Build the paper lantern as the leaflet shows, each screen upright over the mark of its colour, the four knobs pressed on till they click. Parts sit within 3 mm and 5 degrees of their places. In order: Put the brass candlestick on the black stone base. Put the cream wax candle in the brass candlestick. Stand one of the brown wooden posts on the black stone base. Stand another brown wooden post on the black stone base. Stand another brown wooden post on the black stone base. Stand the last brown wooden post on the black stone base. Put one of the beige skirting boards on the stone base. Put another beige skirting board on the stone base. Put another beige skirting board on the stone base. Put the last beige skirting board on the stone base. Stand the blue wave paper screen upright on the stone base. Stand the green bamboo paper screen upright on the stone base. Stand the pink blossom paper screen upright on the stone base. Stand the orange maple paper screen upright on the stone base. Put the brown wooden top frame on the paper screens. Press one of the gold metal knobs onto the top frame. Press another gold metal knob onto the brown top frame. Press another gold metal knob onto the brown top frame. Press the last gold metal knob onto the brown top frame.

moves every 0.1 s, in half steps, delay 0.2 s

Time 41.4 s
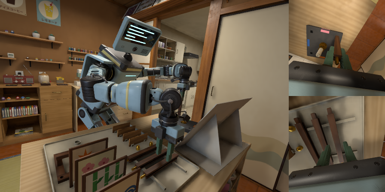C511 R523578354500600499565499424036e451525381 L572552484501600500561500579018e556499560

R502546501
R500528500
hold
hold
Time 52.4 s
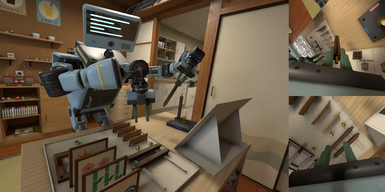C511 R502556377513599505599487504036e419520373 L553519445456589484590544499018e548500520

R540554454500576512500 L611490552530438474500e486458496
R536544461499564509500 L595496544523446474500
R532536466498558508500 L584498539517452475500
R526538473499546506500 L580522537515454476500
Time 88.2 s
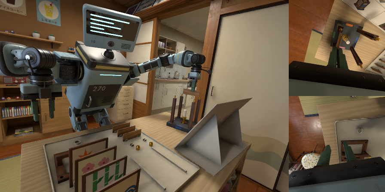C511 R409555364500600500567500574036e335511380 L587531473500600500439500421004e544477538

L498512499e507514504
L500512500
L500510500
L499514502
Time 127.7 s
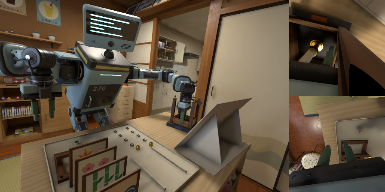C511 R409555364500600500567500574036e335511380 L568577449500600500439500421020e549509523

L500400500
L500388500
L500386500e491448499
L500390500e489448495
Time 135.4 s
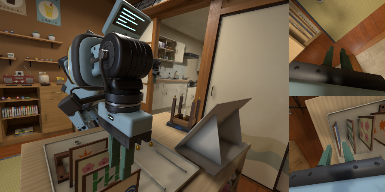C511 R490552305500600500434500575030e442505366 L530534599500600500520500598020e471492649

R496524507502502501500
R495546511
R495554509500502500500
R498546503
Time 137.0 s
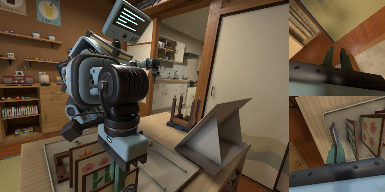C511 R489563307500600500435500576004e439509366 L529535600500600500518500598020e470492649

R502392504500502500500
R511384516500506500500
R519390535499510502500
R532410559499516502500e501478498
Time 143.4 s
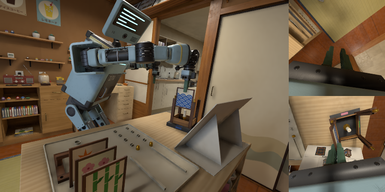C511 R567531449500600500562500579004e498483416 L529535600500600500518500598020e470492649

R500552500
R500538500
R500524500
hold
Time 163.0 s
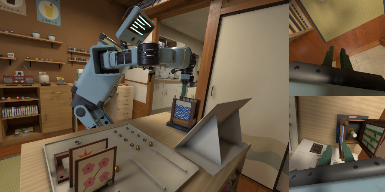C511 R562535443501600500536500593030e501486396 L520535630500600500498500600020e453492666

R430512408499474502500
R430512408499474502500
R430512408500476500500
R428512407500476500500
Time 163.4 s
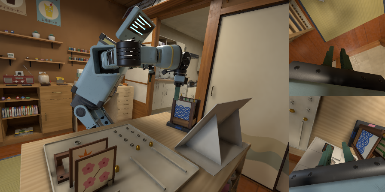C511 R546538422501600500517500599030e480489382 L520535630500600500498500600020e453492666

R428510407499476502500
R430510408499476502500
R428512407499474502500
R428512407500474500500e409514496
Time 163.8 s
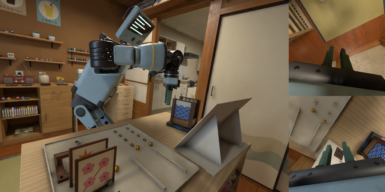C511 R530540402501600500499500600030e458492375 L520535630500600500498500600020e453492666

R428510407500474500500e413518501
R430510408500474500500e421516506
R431510406499476502500e427512509
R431512406497476501500e436510513
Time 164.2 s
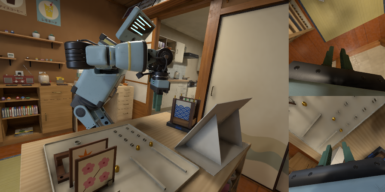C511 R514543382500600501480500598030e438495374 L520535630500600500498500600020e453493666

R430512408498474499500e442508514
R428512407500474500500e449506514
R429510405499474502500e459504513
R431512406499474502500e468504511
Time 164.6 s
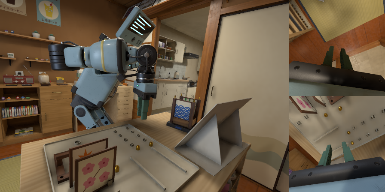C511 R498546362501600500462500592030e423498377 L520535630500600500498500600020e453493666

R430512408497476501500e473502509
R431510409498476499500e481502507
R434512415500476500500
R454518437499482502500
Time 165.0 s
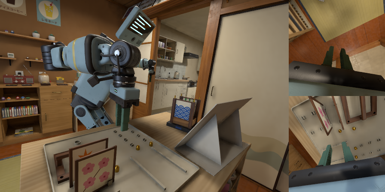C511 R482548342500600500445500583030e416498379 L520534630500600500498500600020e453492666

R475522464497490501500
R492516486
hold
hold
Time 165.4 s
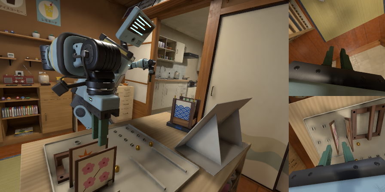C511 R472552328500600500435500576030e415498380 L520534630500600500498500600020e453493666

hold
R500502500
R500514500
R500534500500502500500
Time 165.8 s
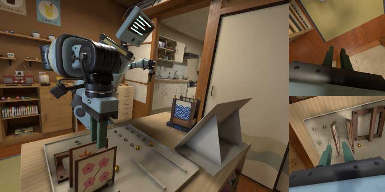C511 R471553328500600500434500575030e415498380 L520535630500600500498500600020e453493666

R500548500500504500500
R500550500
R500536500e503512499 Le500498500
R500516500
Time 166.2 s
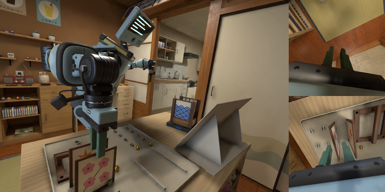C511 R471560328500600500436500577030e415499380 L520535630500600500498500600020e453493666

hold
hold
R500500500500500500470
hold
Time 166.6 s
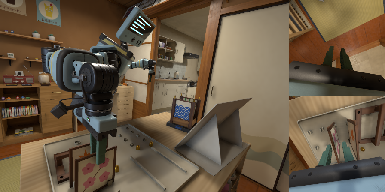C511 R471564328500600499436500577030e415501380 L520535630500600500498500600020e453493666

hold
hold
hold
hold
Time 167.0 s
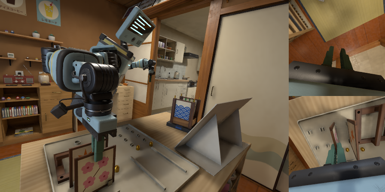C511 R471564328500600500436500577004e415501380 L520535630500600500498500600020e453493666

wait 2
R500472500
R502442501
R506414509
R516396519e504488498
R534398537502498501500
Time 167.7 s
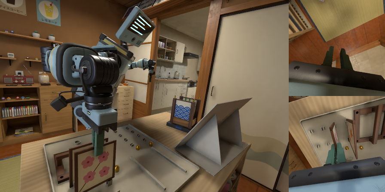C511 R471558328500600500436500576004e415499380 L520535630500600500498500600020e453493666

R553412556502496501500e519476493
R567434574500496500500e521472492
R574450585500496500500e530468490
R576460586502496501500e537476490
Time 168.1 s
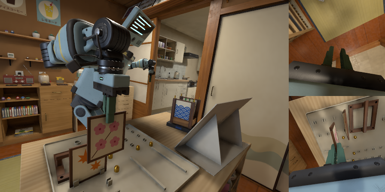C511 R478537335500600500435500576004e417495379 L520534630500600500498500600020e453492666

R578460587502496501500e548482487
R579460586503496499500e555488487
R577460585501496498500
R578462587500496500500
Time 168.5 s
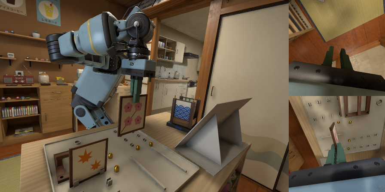C511 R495526354500600499432500574004e425490376 L520535630500600500498500600020e453493666

R577460589500496500500
R576464591500496500500
R570468589500496500500
R552476572500496500500
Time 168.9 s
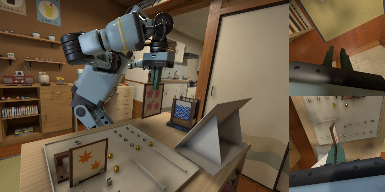C511 R512517373500600499430500572004e440489374 L520535630500600500498500600020e453492666

R538484553
R530490544503498499500
R528490543e538494507 Le500502500
R535488554500496500500e548488510 Le500504500
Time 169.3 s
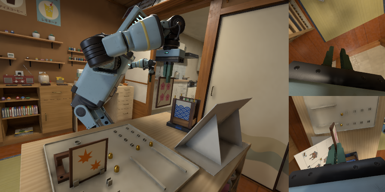C511 R524512389500600499428501570004e457490375 L520535630500600500498500600020e453492666

R547484580e568484518 Le500504500
R555486602500496500500e585486526
R557488610500496500500e590486534
R554492611500496500500e584476539 Le500502500
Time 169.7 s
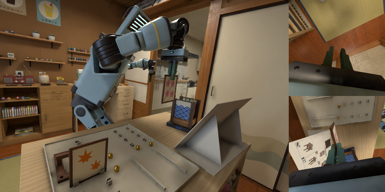C511 R532509401500600500427500568004e468488378 L520535630500600500498500600020e453493666

R550494610501494498500e574460543 Le500504500
R546496613501494498500e570462547
R546496613e570466554
R548500614502496501500e576468567
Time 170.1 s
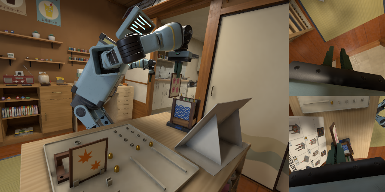C511 R545507426500600499425500566004e487482386 L520535630500600500498500600020e453493666

R547500611502494501500e570476573 Le502500501
R546498613e565468577
R546496613501496498500e559466583
R539502597e553480579
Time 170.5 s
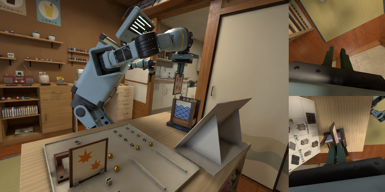C511 R555507450499600500422499563004e503476400 L520535630500600500498500600020e453493666

R528510566500496500500e535496554
R516512535501498498500
R506508513
hold
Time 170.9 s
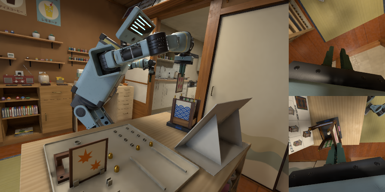C511 R563507471499600499421500561004e513471416 L520535630500600500498500600020e453493666

hold
hold
hold
R498502499
R498508499500498500500
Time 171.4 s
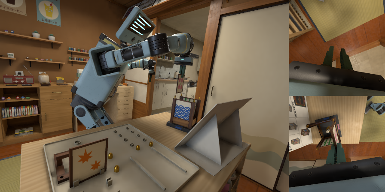C511 R564508472500600500421500561004e514471417 L520535630500600500498500600020e453493666

R500510500
R500512500500498500500
R500510500500498500500
R500510500500498500500
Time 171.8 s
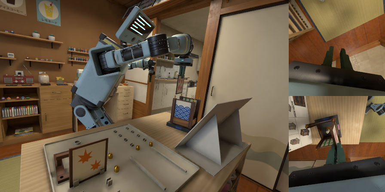C511 R564510472500600500420500560004e514472417 L520535630500600500498500600020e453493666

R500512500
R500512500
R500512500
R500512500
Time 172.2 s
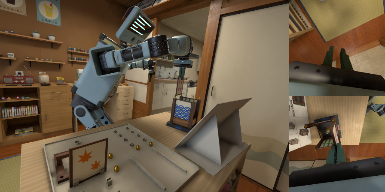C511 R564513472500600500419500559004e514474416 L520535630500600500498500600020e453493666

R500512500
R500510500
R500510500
R500510500
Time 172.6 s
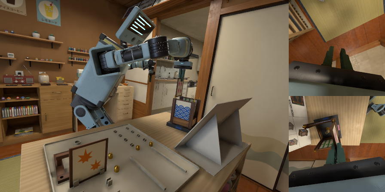C511 R564515472500600500419500559004e514475416 L520535630500600500498500600020e453493666

R500512500
R500512500
R500510500
R500506500
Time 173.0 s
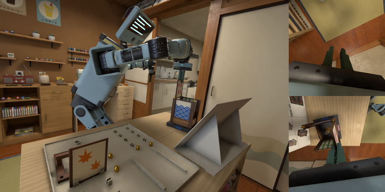C511 R564517472500600500419500559004e515476416 L520535630500600500498500600020e453493666

hold
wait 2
R500506500500502500500
R500516500500504500500
R503530499500504500500
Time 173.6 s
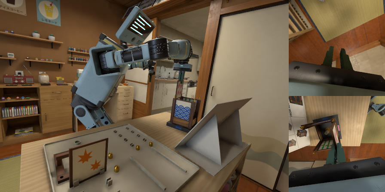C511 R564518472500600500419500559004e515477415 L520535630500600500498500600020e453493666

R503544499500504500500e500514496
R500560500e498518492
R500570500
R500574500
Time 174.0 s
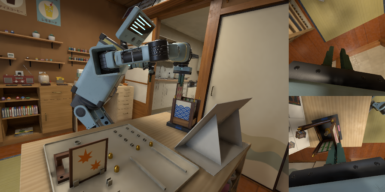C511 R565526472500600500421500562004e515480414 L520535630500600500498500600020e453493666

R499574502
R497564501
R498550499
R500532500
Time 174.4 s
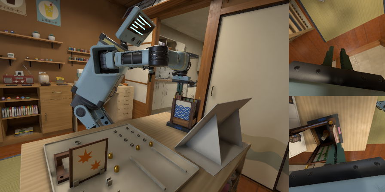C511 R565540472500600499422500562004e515486414 L520535630500600500498500600020e453493666

R499522502
R499512502
hold
hold
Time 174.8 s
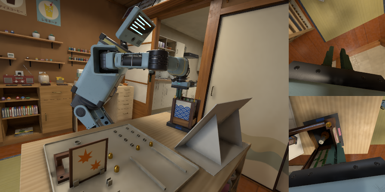C511 R565549472500600499421501562004e516490414 L520535630500600500498500600020e453493666

R500500500
R500500500500500500500
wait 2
R500500500500500500516
hold
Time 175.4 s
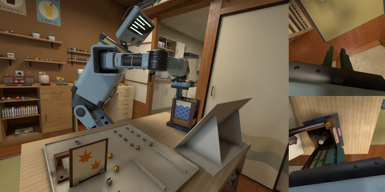C511 R564548472500600499421501562004e516490414 L520535630500600500498500600020e453493666

hold
hold
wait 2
R500478500502500501500
R499452497
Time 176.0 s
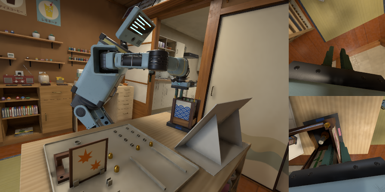C511 R564548472500600499421501562020e516490414 L520535630500600500498500600020e453493666

R493426489
R481418474500500500510
R459446444500502500500e458474446
R438486418500504500500
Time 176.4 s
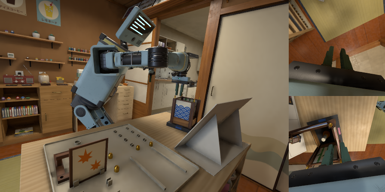C511 R563537471500600500421500562021e515487413 L520535630500600500498500600020e453493666

R429508405500504500500
R427512404499504502500
R430510408499504502500
R431508406499504502500
